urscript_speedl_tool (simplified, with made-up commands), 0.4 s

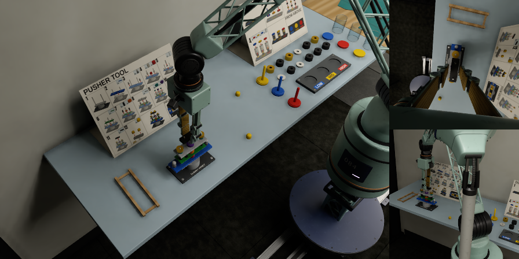R -20 1006 825, 0 100 0, -66 0 75, 38. Base. Camera 1197, 0 77 64, 100 0 0

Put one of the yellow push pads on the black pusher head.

speedl(in_tool([-0.077, -0.016, -0.094, 0.00, 0.00, -0.13]), a=5)
rq_move(191)
set_base([0.000, 0.000, 0.000])
